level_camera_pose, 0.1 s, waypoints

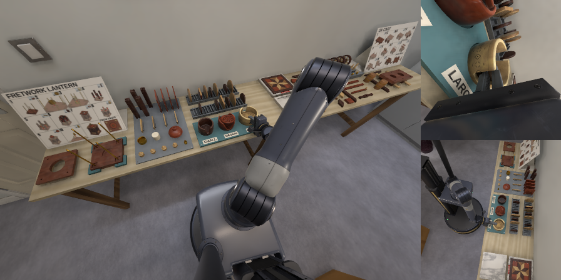R 239 637 560, -29 38 88, -12 -93 36, 8. Base. Head -12 57. Camera 1486, 0 84 54, 100 0 0
R560659390471538588488407536008 B500500500 E500500

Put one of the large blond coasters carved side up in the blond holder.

R560659390471538588489407536000 E498499
